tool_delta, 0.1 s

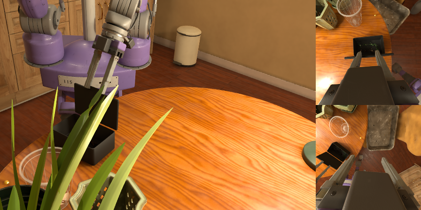R -395 240 554, 0 100 0, -99 0 -13, 80. L -137 423 744, -27 85 -45, -86 0 51, 40. Camera 600, 5 53 85, 100 -9 0

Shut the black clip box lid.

R500500500 L513501509500484500499
